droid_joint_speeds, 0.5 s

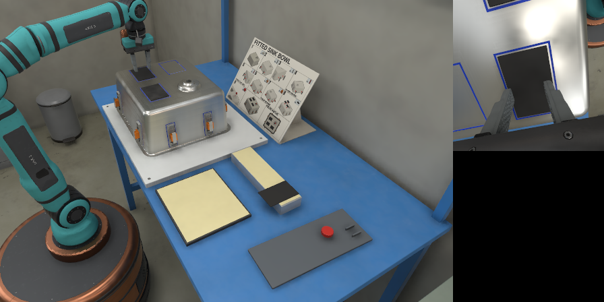R joints -5 -13 100 0 93 -71, 522 39 205, 0 0 -100, -97 25 0, 44. Base. Camera -126 -1105 794, 55 56 -63, 71 -70 0

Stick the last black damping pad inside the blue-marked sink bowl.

[0.00, 0.00, -0.05, 0.00, 0.04, 0.00, 0.60, 0.000, 0.000, 0.000]
